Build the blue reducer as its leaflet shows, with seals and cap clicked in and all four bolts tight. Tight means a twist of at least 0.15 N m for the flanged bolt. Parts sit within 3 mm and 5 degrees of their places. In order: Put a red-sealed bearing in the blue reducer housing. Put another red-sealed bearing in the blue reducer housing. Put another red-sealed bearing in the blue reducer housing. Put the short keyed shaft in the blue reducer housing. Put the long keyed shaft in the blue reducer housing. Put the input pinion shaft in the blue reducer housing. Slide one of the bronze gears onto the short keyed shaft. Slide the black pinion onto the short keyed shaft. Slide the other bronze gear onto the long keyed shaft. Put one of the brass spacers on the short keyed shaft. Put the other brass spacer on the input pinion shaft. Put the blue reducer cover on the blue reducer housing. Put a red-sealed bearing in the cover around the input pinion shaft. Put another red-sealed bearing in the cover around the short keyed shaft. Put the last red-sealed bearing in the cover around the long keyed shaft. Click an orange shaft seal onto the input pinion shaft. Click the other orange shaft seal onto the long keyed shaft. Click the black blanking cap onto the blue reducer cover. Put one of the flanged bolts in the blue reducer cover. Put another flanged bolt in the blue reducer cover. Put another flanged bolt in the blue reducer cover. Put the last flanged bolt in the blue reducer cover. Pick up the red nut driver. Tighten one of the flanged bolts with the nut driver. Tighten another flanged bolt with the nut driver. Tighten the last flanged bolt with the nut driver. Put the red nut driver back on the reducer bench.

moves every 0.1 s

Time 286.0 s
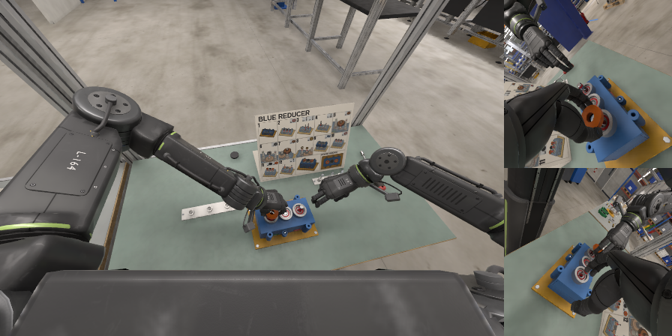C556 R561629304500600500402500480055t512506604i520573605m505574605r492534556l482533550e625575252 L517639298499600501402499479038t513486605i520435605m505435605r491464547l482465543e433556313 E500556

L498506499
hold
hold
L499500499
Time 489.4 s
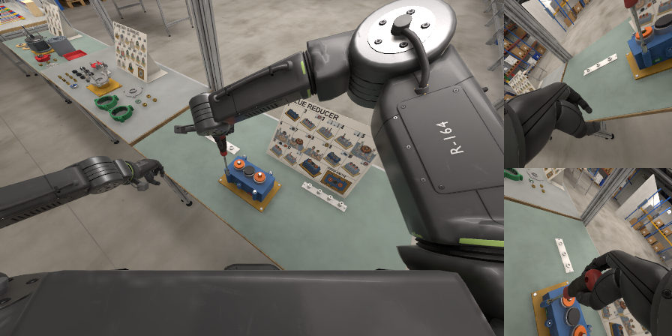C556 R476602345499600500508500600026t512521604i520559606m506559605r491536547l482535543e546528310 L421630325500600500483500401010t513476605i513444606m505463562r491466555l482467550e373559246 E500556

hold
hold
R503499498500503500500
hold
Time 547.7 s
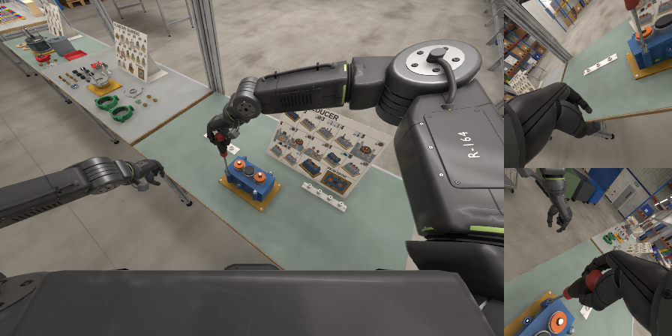C556 R476604345500600500408500539025t506521603i520558605m505558605r492534548l482533544e566539312 L420630325500600500483500401010t513476605i513444606m505463562r491466555l482467550e373559247 E500556

hold
Rt516530488r500501499
hold
R502499499500506500500
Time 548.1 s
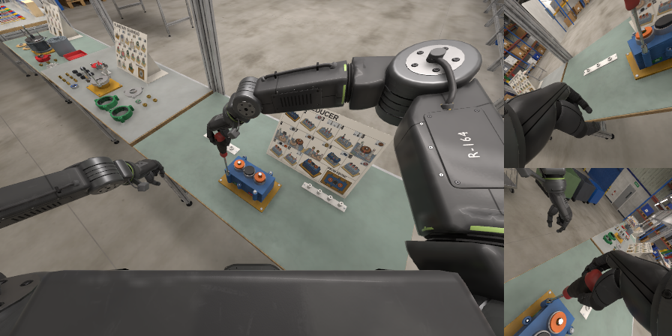C556 R476604345500600500408500539025t509521604i520559605m505558605r492535547l482534543e566539312 L421630325500600500483500401010t513476605i513444606m505463562r491466555l482467550e373559247 E500556

R502499499500516500500
R501499499500526500500
R501499499501533500500
R501499499501531500500t515530488i497484495r499501500l500501500
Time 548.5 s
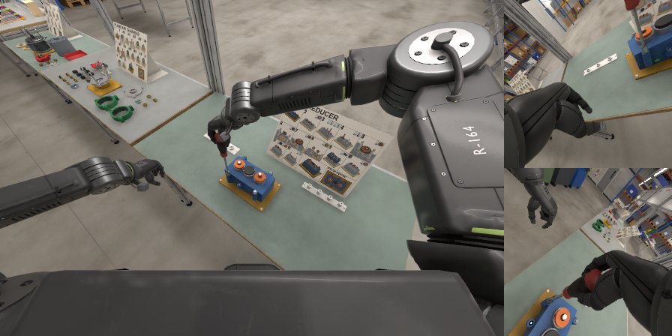C556 R476604345500600500422500562025t509521604i520559605m505558605r492535547l482534543e563534312 L420630325500600500483500401010t513476605i513444606m505463562r491466555l482467550e373559247 E500556

R501499499501522500500
R501499499500513500500
Rt516530487i497483495
hold
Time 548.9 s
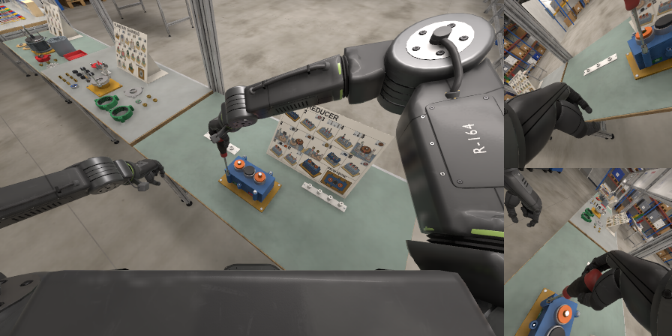C556 R476604345500600500431500572025t509521604i520559605m505558605r491536547l482535543e561532311 L421630325500600500483500401010t513476605i513444606m505463562r491466555l482467550e373559247 E500556

hold
hold
R501499499500505500500
R501499499500509501500t517530487i497483494m500487495
R501499499500509500500
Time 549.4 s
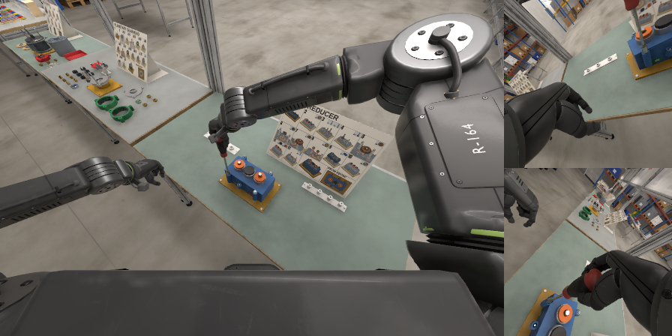C556 R476604345500600500434500575025t509521604i521559605m505558605r491536547l482535543e561532311 L421630325500600500483500401010t513476605i513444606m505463562r491466555l482467550e373559247 E500556

R501499499500507500500
hold
hold
hold
hold
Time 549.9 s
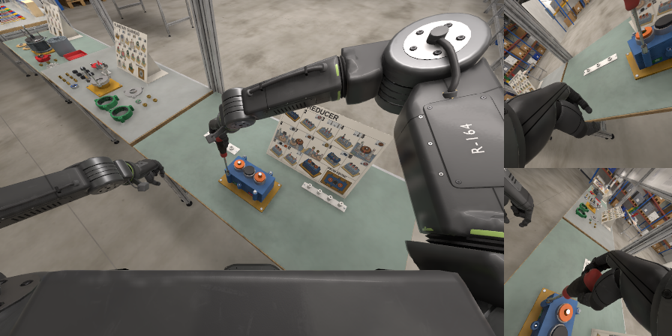C556 R476604345500600500437500578025t509521604i521558605m506558605r491536547l482535543e560532311 L421630325500600500483500401010t513476605i513444606m505463562r491466555l482467550e373559247 E500556

R501499499501499500500t510516496i498491498m499493498
R501499499501496500500t499500500i500499500m500499500
R501499499500494500500t500499500i500501500m500501500
R501499499500490500500t501499500i500502500m500502500e502498499
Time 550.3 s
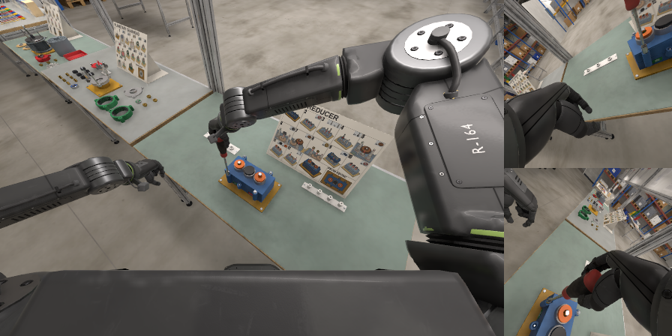C556 R476604345500600500434500575028t507518604i521559605m506559605r491536547l482535543e561532311 L421630325500600500483500401010t513476605i513444606m505463562r491466555l482467550e373559247 E500556

R502499498500476500500t502499500i500502500m500502500
R502499499500461500500t501498500i500503500m500503500
R501499499500450501500t502495500i499505500m500504500r500498502l500499502
R501499500500444501500t503496500i499504500r500499502l501498503
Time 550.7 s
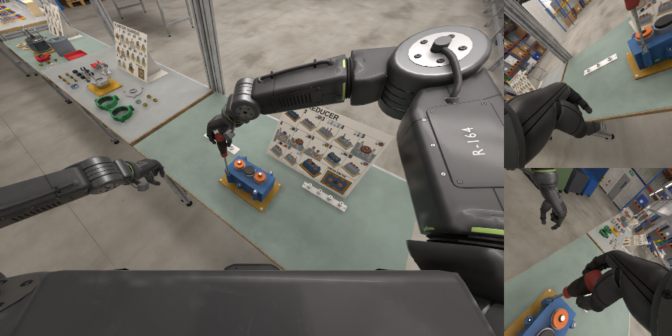C556 R476604345501600500409501541036t510515604i521564605m506563605r491535548l482534544e564535312 L421630325500600500483500401010t513476605i513444606m505463562r491466555l482467550e373559247 E500556

R501499500500442502500t503498500i499501500r500499506l500498504
R501499499499441502500
R500499498499440502500
R500499497500443502500r500500502l501500501e461529503
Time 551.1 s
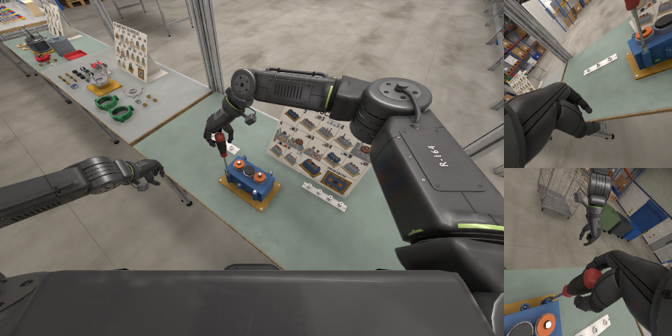C556 R476604345501600500403501477038t512514604i520564605m506564605r491534554l481533547e562552314 L420630325500600500483500401010t513476605i513444606m505463562r491466555l482467550e373559246 E500556

R500499497500459502500l501500501
R501499497500477501500l501500501
Rr500500501l500500501
Rt501502500i500497500m500497500r500499501l500500502
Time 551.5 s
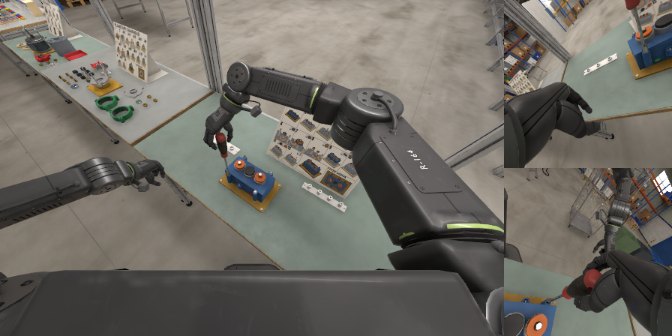C556 R476604344500600500413500451038t512514604i520564605m506564605r491534555l482533549e555556314 L421630325500600500483500401010t513476605i513444606m505463562r491466555l482467550e373559247 E500556

Rt501508500i500495500m500495500
R501499499t500510500i500495500
Rt500504500i500495500m500495500
Rt500498500i500495500m500495500
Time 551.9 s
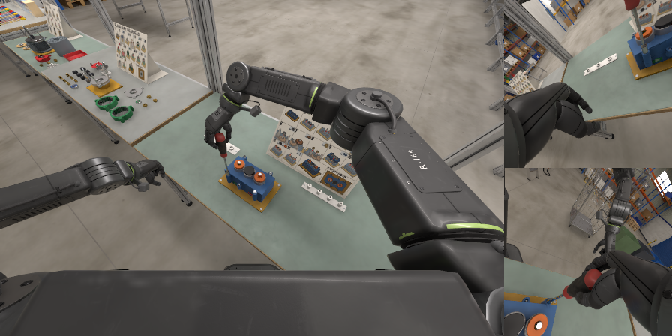C556 R476604345500600500413500450027t513520604i520559605m506559605r491533556l482533550e554556314 L421630325500600500483500401010t513476605i513444606m505463562r491466555l482467550e373559247 E500556

Rt501506499i499497499m500497499r500500499l500500499
Rt502517496i499495499m499495498r500500498l501500498
Rt502524493i499493498m499493497r500500497
Rt502521493i499491497m499491496l501501498
R501498499t502521493i499488497m500489496r500500498l501500498
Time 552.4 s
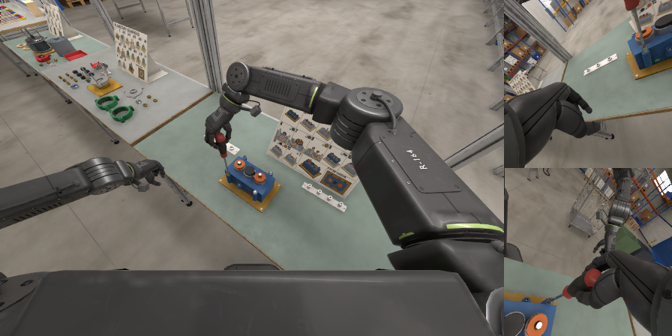C556 R476604345500600500413500450023t513522604i520559605m505558605r491533553l482533548e554556314 L421630325500600500483500401010t513476605i513444606m505463562r491466555l482467550e373559247 E500556

R501497499r500500498
R501495499r500500498l500500498
R501493498
R501491498r500500498l500500498
